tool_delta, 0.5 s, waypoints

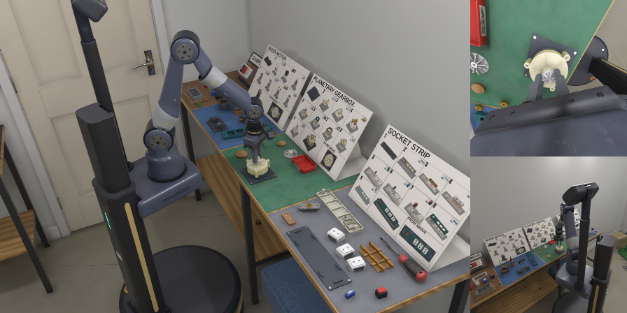R 2 1008 1498, 0 100 0, -52 0 -85, 25. Base. Camera 1088, -5 55 83, 100 8 0

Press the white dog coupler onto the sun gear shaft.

R500500492500500499475 B500500500
